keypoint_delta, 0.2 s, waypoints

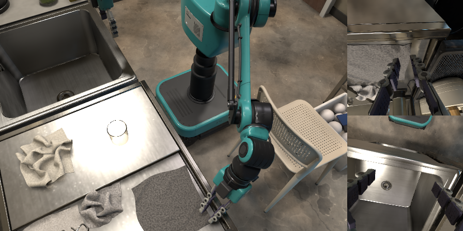R -261 743 929, 0 100 0, 47 0 -88, 116. L 103 820 213, -36 88 -31, 64 0 -76, 25. Camera 856, 0 83 56, 100 0 0

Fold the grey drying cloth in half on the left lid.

R500500500500500499500500499 L499527496
